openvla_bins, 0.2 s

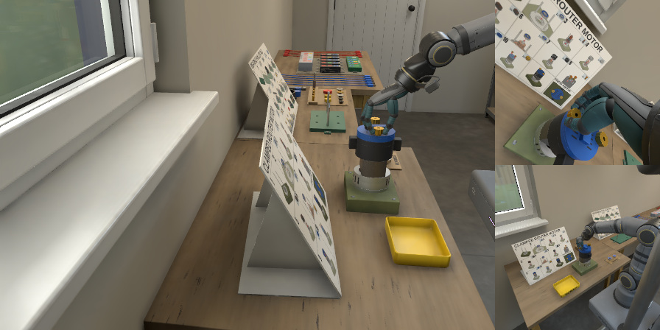R 312 -84 1099, 2 92 40, -97 -8 23, 16, tips 15 26 104, 17 54 105, 3 55 105. Base. Camera 575, -1 -91 -40

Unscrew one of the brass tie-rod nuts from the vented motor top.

128 128 128 127 68 102 5 128 128 128 128 128 128 128 128 128 128 128 128
